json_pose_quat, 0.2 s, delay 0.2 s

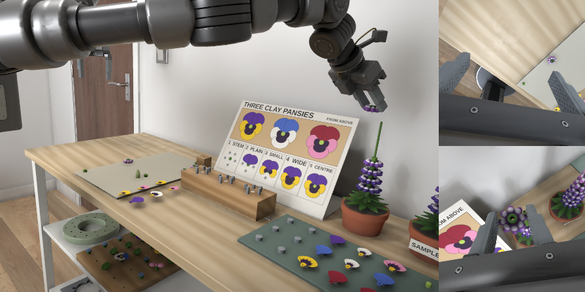R 641 -776 321, 61 -39 -69, -54 -84 0, 39. L 583 214 316, 0 0 -100, 34 -94 0, 110. Base. Camera -183 -893 399, 81 53 -26, 56 -82 6
{"right": {"position": [0.641, -0.776, 0.321], "rotation": [0.110, 0.881, -0.260, 0.381], "gripper": 0.039}, "left": {"position": [0.583, 0.214, 0.316], "rotation": [0.002, -0.985, -0.170, 0.000], "gripper": 0.110}, "base": [0.000, 0.000, 0.000]}

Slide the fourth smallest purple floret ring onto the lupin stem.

{"right": {"position": [0.647, -0.799, 0.306], "rotation": [0.115, 0.879, -0.260, 0.383], "gripper": 0.034}}
